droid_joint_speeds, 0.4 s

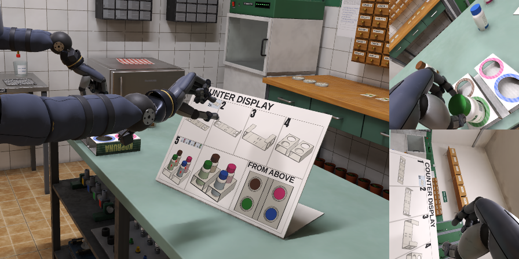R joints 20 42 -46 99 46 9 -51, 594 -121 272, 92 18 -34, 5 82 56, 20, tips 15 22 124, 15 71 125, 6 43 74, -10 40 66, -21 39 59. L joints -40 37 24 121 31 -52 21, 331 444 140, 0 0 -100, -97 -25 0, 23, tips 14 -20 124, 15 -71 125, 7 -45 63, -10 -43 56, -22 -42 51. Torso joints 930. Base. Camera 345 -1075 510, 21 94 -29, 98 -20 6

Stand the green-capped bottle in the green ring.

[-0.01, 0.00, 0.01, 0.01, 0.00, 0.00, 0.00, 0.80, 0.000, 0.000, 0.000, 0.000, 0.000, 0.000, 0.000, 0.000, 0.000, 0.000, 0.000, 0.000, 0.000, 0.000, 0.000, 0.06, -0.07, -0.13, -0.13, -0.10, 0.12, -0.03, 0.92, 0.000, 0.000, 0.000, 0.000, 0.000, 0.000, 0.000, 0.000, 0.000, 0.000, 0.000, 0.000, 0.000, 0.000, 0.000, 0.000, 0.000, 0.000, 0.000]
